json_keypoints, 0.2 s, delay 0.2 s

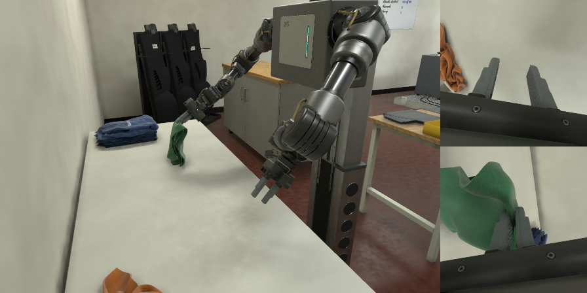R 478 -450 1008, 83 0 -56, 56 0 83, 8. L 348 188 911, 65 0 -76, -76 0 -65, 40. Base. Camera 757 998 1446, -30 -88 -36, -94 33 -2
{"right": {"points": [378.8, -449.9, 1075.9, 470.3, -449.9, 996.9, 486.0, -449.8, 1020.0]}, "left": {"points": [269.9, 188.0, 1002.3, 324.6, 188.0, 891.3, 370.5, 187.8, 930.3]}, "base": [0.0, 0.0, 0.000]}

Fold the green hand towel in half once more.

{"right": {"points": [335.1, -451.3, 1038.9, 424.3, -451.2, 957.7, 438.9, -451.2, 977.4]}, "left": {"points": [270.0, 188.3, 1002.1, 324.7, 188.2, 891.2, 370.6, 188.1, 930.1]}, "base": [-0.1, 0.0, 0.000]}
